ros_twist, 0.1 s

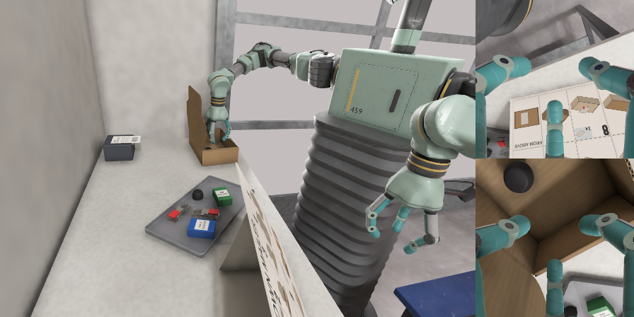R 229 -560 108, 0 0 -100, -7 100 0, 53, tips 0 -35 146, 30 17 147, -30 17 146. L 367 210 202, 0 0 -100, 35 94 0, 52, tips 0 34 147, 30 -17 147, -30 -17 147. Base. Camera 895 287 549, -62 -65 -44, -75 66 8

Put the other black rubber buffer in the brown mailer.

right_twist: {linear: {x: 0.102, y: 0.242, z: 0.000}, angular: {x: -0.02, y: 0.00, z: -0.58}}
right_gripper: {position: 0.054}
right_thumb: {thumb_x: 0.000, thumb_y: 0.000, thumb_z: 0.000}
right_index: {index_x: 0.000, index_y: 0.000, index_z: 0.000}
right_middle: {middle_x: 0.000, middle_y: 0.000, middle_z: 0.000}
left_twist: {linear: {x: 0.000, y: 0.000, z: 0.000}, angular: {x: 0.00, y: 0.00, z: 0.00}}
left_gripper: {position: 0.053}
left_thumb: {thumb_x: 0.000, thumb_y: 0.000, thumb_z: 0.000}
left_index: {index_x: 0.000, index_y: 0.000, index_z: 0.000}
left_middle: {middle_x: 0.000, middle_y: 0.000, middle_z: 0.000}
cmd_vel: {linear: {x: 0.000, y: 0.000}, angular: {z: 0.00}}
